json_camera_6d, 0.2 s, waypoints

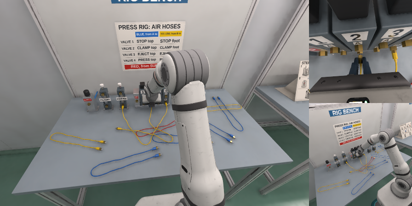R -22 15 879, -4 39 92, 100 -6 7, 12. Base. Head -6 40. Camera 1431, 0 -77 -64
{"arm": {"position": [-0.022, 0.015, 0.879], "rotation": [-0.084, -0.919, 0.386, 0.996, -0.062, 0.069], "gripper": 0.012}, "base": [0.000, 0.000, 0.000], "head": [-0.103, 0.697]}

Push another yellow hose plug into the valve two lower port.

{"arm": {"position": [-0.024, 0.010, 0.884], "rotation": [-0.088, -0.924, 0.371, 0.995, -0.063, 0.079], "gripper": 0.000}, "base": [0.000, 0.000, 0.000], "head": [-0.102, 0.698]}
